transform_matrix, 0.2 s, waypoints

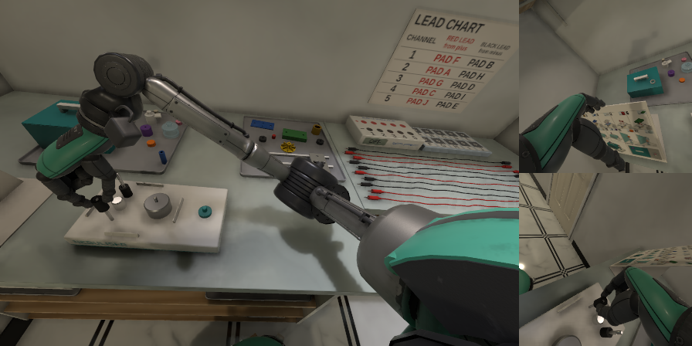R 480 69 921, -1 3 -100, 1 100 3, 5, tips 15 32 124, 16 59 126, 6 46 62, -10 43 56, -22 42 51. L 590 287 1179, -1 0 -100, -100 -1 1, 96, tips 15 12 123, 21 -106 124, 4 -106 125, -13 -107 122, -28 -104 102. Base. Head -31 33. Camera 171 -45 1217, 58 -43 -69, -50 -86 11
right matrix: -1.000 0.012 -0.006 0.480 0.012 1.000 0.027 0.069 0.006 0.027 -1.000 0.921; gripper: 0.005; thumb: 0.015 0.032 0.124; index: 0.016 0.059 0.126; middle: 0.006 0.046 0.062; ring: -0.010 0.043 0.056; little: -0.022 0.042 0.051
left matrix: 0.006 -1.000 -0.005 0.590 -1.000 -0.006 0.005 0.287 -0.005 0.005 -1.000 1.179; gripper: 0.096; thumb: 0.015 0.012 0.123; index: 0.021 -0.106 0.124; middle: 0.004 -0.106 0.125; ring: -0.013 -0.107 0.122; little: -0.028 -0.104 0.102
base: 0.000 0.000 0.000
head: -0.533 0.579

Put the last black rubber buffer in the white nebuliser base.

right matrix: -1.000 0.012 -0.006 0.481 0.011 1.000 0.028 0.069 0.006 0.028 -1.000 0.915; gripper: 0.000; thumb: 0.016 0.044 0.120; index: 0.018 0.046 0.122; little: -0.021 0.042 0.050
left matrix: 0.006 -1.000 -0.005 0.590 -1.000 -0.006 0.005 0.287 -0.005 0.005 -1.000 1.180
